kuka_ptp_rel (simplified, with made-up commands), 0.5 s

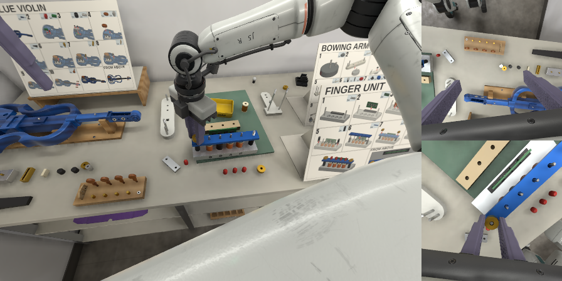R joints 108 26 -115 100 -76 72 136, 451 -103 105, 0 0 -100, -93 -38 0, 27. L joints 112 37 -81 81 -75 115 -131, 483 219 346, 0 0 -100, 0 100 0, 128. Torso joints 399. Base. Head -22 53. Camera 139 -28 509, 56 -22 -80, -37 -93 0

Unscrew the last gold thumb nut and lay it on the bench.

R: PTP_REL {A1 -2.95, A2 1.08, A3 3.87, A4 -0.08, A5 -2.43, A6 2.95, A7 -58.10}
R: GRIP(21.3)
L: PTP_REL {A1 -0.08, A2 0.11, A3 -0.01, A4 0.19, A5 -0.01, A6 -0.09, A7 0.06}
SET_torso({t1 0.9})
